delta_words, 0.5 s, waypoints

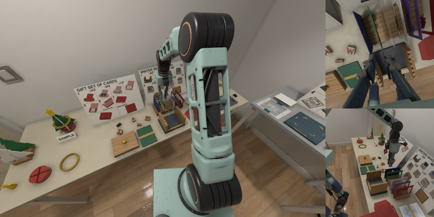R 4 534 566, 0 100 -1, 94 0 35, 20. Base. Camera 738, 0 76 65, 100 0 0

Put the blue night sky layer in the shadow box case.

R left 55 down 42 away 29 ccw 3 B500500500
